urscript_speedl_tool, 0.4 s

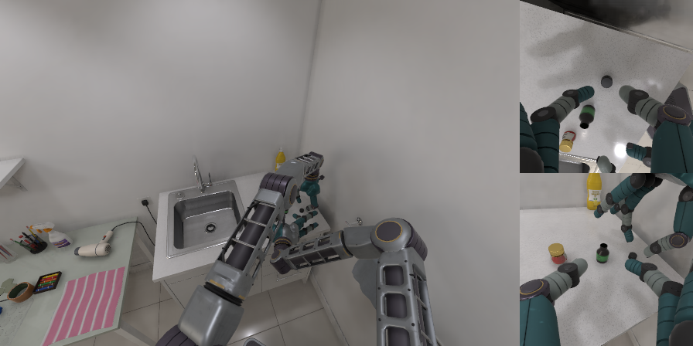R 149 959 733, 17 34 92, 98 -13 -13, 72, tips 0 -51 232, 37 161 210, 0 49 234, -37 164 207. L 271 983 851, -2 100 3, 53 3 -85, 47, tips 0 39 232, 37 -164 207, 0 -36 234, -37 -164 206. Camera 1056, 0 65 76, 100 0 0

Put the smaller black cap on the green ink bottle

speedl(in_tool([0.000, 0.000, 0.000, 0.00, 0.00, 0.00]), a=5) # right
rq_move(164) # right
set_thumb([0.000, 0.000, 0.000]) # right
set_index([0.000, 0.000, 0.000]) # right
set_middle([0.000, 0.000, 0.000]) # right
set_ring([0.000, 0.000, 0.000]) # right
speedl(in_tool([-0.004, -0.001, 0.088, 0.00, 0.00, 0.00]), a=5) # left
rq_move(197) # left
set_thumb([0.000, 0.000, 0.000]) # left
set_index([0.000, 0.000, 0.000]) # left
set_middle([0.000, 0.000, 0.000]) # left
set_ring([0.000, 0.000, 0.000]) # left
